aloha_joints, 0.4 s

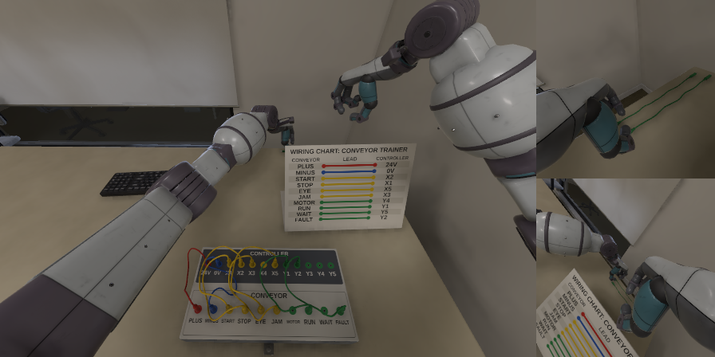R joints 86 45 -32 109 64 -92 16, 751 -228 353, 0 0 -100, 89 45 1, 12, tips 24 35 133, 26 81 135, 9 54 93. L joints 93 1 -50 38 55 -51 14, 1005 -111 65, -10 -33 -94, -96 27 1, 12, tips 24 -35 133, 26 -81 135, 9 -55 93. Torso joints 415. Base. Head 0 45. Camera 225 0 629, 71 0 -71, 0 -100 0
[1.625, 0.016, -0.866, 0.663, 0.963, -0.892, 0.248, 0.10, 0.024, -0.035, 0.133, 0.026, -0.081, 0.135, 0.009, -0.055, 0.093, 1.504, 0.784, -0.550, 1.899, 1.109, -1.607, 0.279, 0.10, 0.024, 0.035, 0.133, 0.026, 0.081, 0.135, 0.009, 0.054, 0.093, 0.415, 0.000, 0.000, 0.000, -0.001, 0.787]

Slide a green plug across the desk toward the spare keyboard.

[1.622, 0.000, -0.861, 0.622, 0.966, -0.865, 0.221, 0.10, 0.024, -0.035, 0.133, 0.025, -0.081, 0.135, 0.009, -0.055, 0.093, 1.504, 0.784, -0.550, 1.899, 1.109, -1.607, 0.279, 0.10, 0.024, 0.034, 0.133, 0.027, 0.082, 0.135, 0.009, 0.054, 0.093, 0.415, 0.000, 0.000, 0.000, 0.000, 0.787]
